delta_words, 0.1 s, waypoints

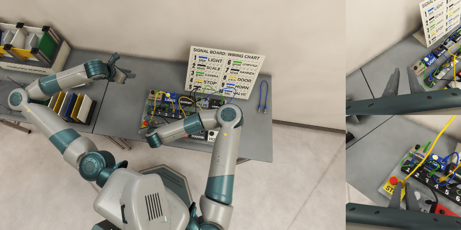R -122 1065 345, -15 82 55, 96 0 26, 13. L -224 888 564, 37 82 44, 77 0 -64, 24. Base. Camera 1157, 0 94 35, 100 0 0

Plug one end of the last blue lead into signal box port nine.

R down 15 tipaway 0 close 13 L right 1 tipaway 0 B500500500
